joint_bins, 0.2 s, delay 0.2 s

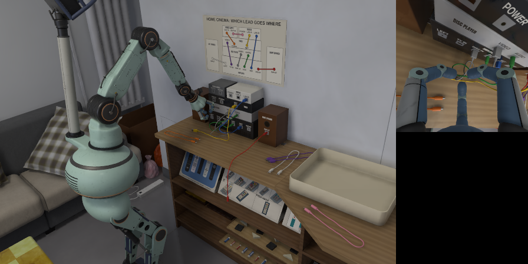R joints 5 32 113 26 -11 65, 577 -71 131, 58 -14 -80, -15 -99 6, 23, tips 0 -19 132, 16 10 132, -17 10 132. Torso joints 277. Base. Camera -704 -1300 923, 62 64 -45, 69 -72 -7

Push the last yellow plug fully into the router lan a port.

129 138 104 125 178 117 40 128 128 128 128 128 128 128 128 128 128 128 128 128
